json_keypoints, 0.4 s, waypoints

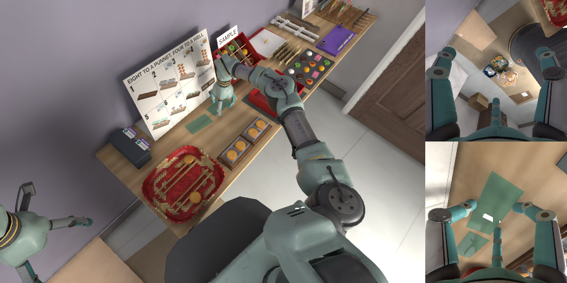R 623 -420 20, 0 0 -100, -99 -14 0, 69, tips 0 -47 147, 33 23 146, -33 23 146. L 378 303 294, 0 0 -100, 0 -100 0, 142, tips 0 82 147, 71 -41 147, -71 -41 147. Base. Camera 109 100 873, 38 -37 -85, -63 -77 5
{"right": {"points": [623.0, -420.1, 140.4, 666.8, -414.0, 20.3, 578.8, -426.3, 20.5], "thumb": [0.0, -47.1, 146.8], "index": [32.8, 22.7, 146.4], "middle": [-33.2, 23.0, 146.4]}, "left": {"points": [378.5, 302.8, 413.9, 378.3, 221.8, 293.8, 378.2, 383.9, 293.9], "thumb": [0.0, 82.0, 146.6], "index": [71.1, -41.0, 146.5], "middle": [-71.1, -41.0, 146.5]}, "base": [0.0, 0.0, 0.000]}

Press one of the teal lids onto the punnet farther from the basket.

{"right": {"points": [619.5, -419.8, 158.2, 655.7, -414.7, 38.1, 582.7, -424.9, 38.3], "thumb": [0.0, -38.5, 146.1], "index": [30.2, 17.7, 145.4], "middle": [-30.9, 17.8, 145.4]}, "left": {"points": [378.2, 303.0, 413.8, 378.1, 222.1, 293.8, 378.1, 384.2, 293.9]}, "base": [0.0, -0.1, 0.000]}
